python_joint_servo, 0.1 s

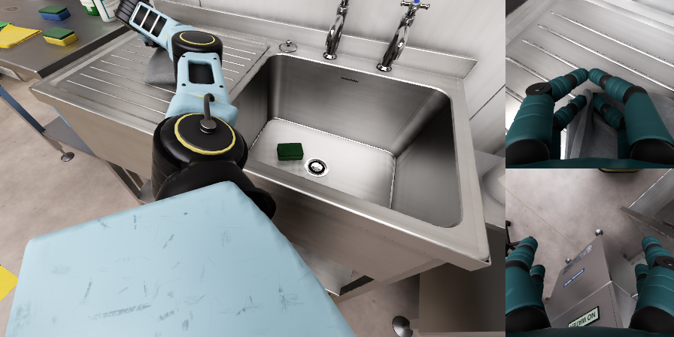R joints 144 54 -126 110 -59 91 136, 418 -242 1033, 0 0 -100, 0 100 0, 112, tips 19 -66 131, 19 66 131, -19 66 131, -19 -66 131. L joints 69 72 100 43 139 55 -143, 62 958 938, 20 75 -63, 97 -26 0, 0, tips 19 6 131, 19 -9 131, -19 -11 132, -19 10 133. Torso joints 610. Camera 77 71 1301, 20 56 -80, 94 -34 0
right.servo_j([2.518, 0.944, -2.198, 1.912, -1.032, 1.590, 2.373])
right.gripper.move(0.112)
right.move_thumb(0.019, -0.066, 0.131)
right.move_index(0.019, 0.066, 0.131)
right.move_middle(-0.019, 0.066, 0.131)
right.move_ring(-0.019, -0.066, 0.131)
left.servo_j([1.213, 1.261, 1.753, 0.750, 2.432, 0.960, -2.490])
left.gripper.move(0.000)
left.move_thumb(0.019, 0.006, 0.131)
left.move_index(0.019, -0.009, 0.131)
left.move_middle(-0.019, -0.011, 0.132)
left.move_ring(-0.019, 0.010, 0.133)
torso.move(0.610)

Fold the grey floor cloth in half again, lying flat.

left.servo_j([1.214, 1.259, 1.743, 0.755, 2.431, 0.962, -2.478])
left.move_thumb(0.019, 0.001, 0.131)
left.move_index(0.019, -0.003, 0.131)
left.move_middle(-0.019, -0.003, 0.131)
left.move_ring(-0.019, 0.005, 0.132)
